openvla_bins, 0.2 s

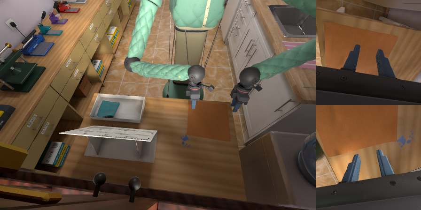R 209 -4 861, 10 73 68, -10 69 -72, 36. L 438 13 835, 0 72 69, -13 69 -71, 36. Base. Camera 868, -5 -53 -85

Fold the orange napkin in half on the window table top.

128 140 114 147 124 135 83 125 139 116 146 130 124 83 128 128 128
